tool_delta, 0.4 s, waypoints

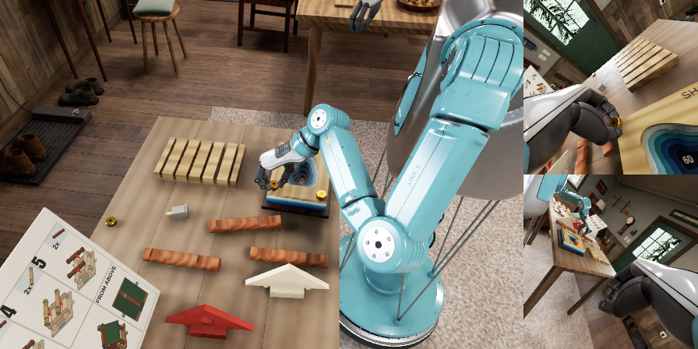R 333 545 1210, -27 94 -21, -76 -34 -56, 12, tips 16 33 125, 21 60 126, 4 60 125. L 36 667 613, -1 100 0, 100 1 8, 14, tips 15 -33 124, 24 -61 125, 6 -62 125. Base. Camera 748, 0 72 69, 100 -1 0

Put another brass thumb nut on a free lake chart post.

R500500500500500500499t500500500i500500500m500500500 L500501508500500500486t501486495i499509497m500507497 B500500500
